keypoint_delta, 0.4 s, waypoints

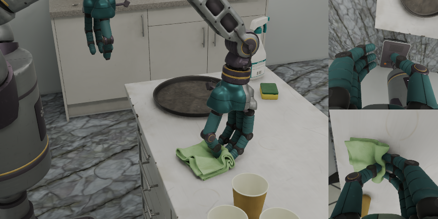R 165 749 1106, -13 99 -8, 84 15 52, 9, tips 0 -20 232, 37 8 234, 0 18 235, -37 6 234. L -261 590 1607, 0 100 0, 39 0 -92, 52, tips 0 42 232, 37 -39 235, 0 -38 234, -37 -39 235. Camera 783, -1 48 88, 100 3 0

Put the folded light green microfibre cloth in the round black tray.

R491492498536506521521498513t500509497i500498499m500493497r500498499 L501500500498501504501501496t500500500i500500500m500500500r500500500
